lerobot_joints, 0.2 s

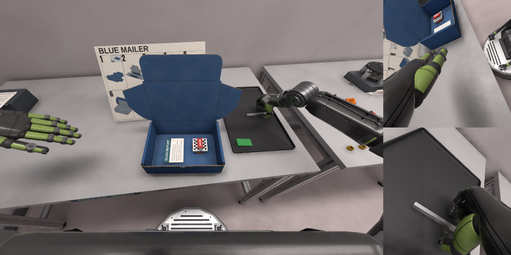R joints 64 62 -71 95 60 -54 31, 556 -326 828, 0 0 -100, 99 12 0, 12, tips 17 28 106, 18 66 108, 6 43 74, -10 40 66, -22 39 60. L joints 129 104 -104 115 116 -98 -50, 271 416 984, -5 13 -99, -34 93 14, 29, tips 55 -104 74, 27 -143 97, 4 -153 102, -17 -145 98, -40 -122 85. Torso joints 349. Base. Head 0 52. Camera 96 0 1310, 61 0 -79, 0 -100 0
{"right_j1.pos": 64.2, "right_j2.pos": 61.7, "right_j3.pos": -70.5, "right_j4.pos": 95.0, "right_j5.pos": 59.5, "right_j6.pos": -54.3, "right_j7.pos": 30.9, "right_grip.pos": 12, "right_thumb_x.pos": 17.4, "right_thumb_y.pos": 28.1, "right_thumb_z.pos": 106.4, "right_index_x.pos": 17.6, "right_index_y.pos": 66.2, "right_index_z.pos": 107.7, "right_middle_x.pos": 6.4, "right_middle_y.pos": 43.4, "right_middle_z.pos": 73.9, "right_ring_x.pos": -9.9, "right_ring_y.pos": 39.9, "right_ring_z.pos": 65.6, "right_little_x.pos": -21.6, "right_little_y.pos": 39.0, "right_little_z.pos": 59.6, "left_j1.pos": 129.4, "left_j2.pos": 104.2, "left_j3.pos": -104.4, "left_j4.pos": 115.4, "left_j5.pos": 116.5, "left_j6.pos": -98.2, "left_j7.pos": -50.1, "left_grip.pos": 30, "left_thumb_x.pos": 55.1, "left_thumb_y.pos": -103.9, "left_thumb_z.pos": 74.1, "left_index_x.pos": 26.9, "left_index_y.pos": -143.1, "left_index_z.pos": 97.2, "left_middle_x.pos": 4.0, "left_middle_y.pos": -153.1, "left_middle_z.pos": 102.4, "left_ring_x.pos": -17.2, "left_ring_y.pos": -144.6, "left_ring_z.pos": 97.9, "left_little_x.pos": -39.8, "left_little_y.pos": -122.4, "left_little_z.pos": 85.1, "t1.pos": 348.7, "forward.pos": 0.0, "left.pos": 0.0, "turn_left.pos": 0.0, "pan.pos": -0.1, "tilt.pos": 52.0}

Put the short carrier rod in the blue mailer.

{"right_j1.pos": 63.9, "right_j2.pos": 61.5, "right_j3.pos": -70.6, "right_j4.pos": 94.7, "right_j5.pos": 59.3, "right_j6.pos": -53.9, "right_j7.pos": 30.9, "right_grip.pos": 12, "right_thumb_x.pos": 17.4, "right_thumb_y.pos": 28.0, "right_thumb_z.pos": 106.4, "right_index_x.pos": 17.9, "right_index_y.pos": 66.4, "right_index_z.pos": 107.3, "right_middle_x.pos": 6.4, "right_middle_y.pos": 43.5, "right_middle_z.pos": 73.9, "right_ring_x.pos": -10.2, "right_ring_y.pos": 39.9, "right_ring_z.pos": 64.9, "right_little_x.pos": -21.5, "right_little_y.pos": 39.0, "right_little_z.pos": 59.5, "left_j1.pos": 129.4, "left_j2.pos": 104.2, "left_j3.pos": -104.4, "left_j4.pos": 115.3, "left_j5.pos": 116.5, "left_j6.pos": -98.2, "left_j7.pos": -50.1, "left_grip.pos": 30, "left_thumb_x.pos": 55.1, "left_thumb_y.pos": -104.0, "left_thumb_z.pos": 74.1, "left_index_x.pos": 26.8, "left_index_y.pos": -143.2, "left_index_z.pos": 97.1, "left_middle_x.pos": 3.4, "left_middle_y.pos": -152.4, "left_middle_z.pos": 103.0, "left_ring_x.pos": -17.2, "left_ring_y.pos": -144.6, "left_ring_z.pos": 97.9, "left_little_x.pos": -39.8, "left_little_y.pos": -122.4, "left_little_z.pos": 85.1, "t1.pos": 348.7, "forward.pos": 0.0, "left.pos": 0.0, "turn_left.pos": 0.0, "pan.pos": 0.0, "tilt.pos": 52.0}
